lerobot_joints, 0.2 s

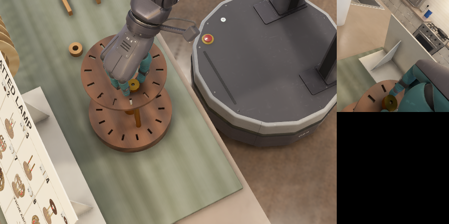R joints -26 108 153 -2 -72 7, 681 328 1171, -4 3 -100, 94 34 -3, 9, tips 16 28 122, 15 69 123, 6 35 81, -8 31 75, -18 32 65. Torso joints 680. Base. Camera 835 809 2163, -17 -37 -91, -90 44 -1
{"j1.pos": -26.5, "j2.pos": 107.8, "j3.pos": 153.1, "j4.pos": -2.0, "j5.pos": -72.3, "j6.pos": 7.1, "grip.pos": 10, "thumb_x.pos": 15.5, "thumb_y.pos": 27.7, "thumb_z.pos": 122.1, "index_x.pos": 15.2, "index_y.pos": 68.8, "index_z.pos": 123.0, "middle_x.pos": 6.3, "middle_y.pos": 34.8, "middle_z.pos": 80.7, "ring_x.pos": -8.2, "ring_y.pos": 30.7, "ring_z.pos": 74.8, "little_x.pos": -17.6, "little_y.pos": 31.9, "little_z.pos": 65.0, "t1.pos": 680.2, "forward.pos": 0.0, "left.pos": 0.0, "turn_left.pos": 0.0}

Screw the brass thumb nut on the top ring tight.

{"j1.pos": -26.4, "j2.pos": 107.8, "j3.pos": 153.2, "j4.pos": -2.0, "j5.pos": -72.4, "j6.pos": 7.1, "grip.pos": 6, "thumb_x.pos": 1.6, "thumb_y.pos": 31.8, "thumb_z.pos": 122.2, "index_x.pos": 28.5, "index_y.pos": 65.3, "index_z.pos": 123.0, "middle_x.pos": 6.0, "middle_y.pos": 34.8, "middle_z.pos": 80.3, "ring_x.pos": -8.2, "ring_y.pos": 30.8, "ring_z.pos": 74.7, "little_x.pos": -17.5, "little_y.pos": 31.9, "little_z.pos": 65.2, "t1.pos": 680.2, "forward.pos": 0.0, "left.pos": 0.0, "turn_left.pos": 0.0}
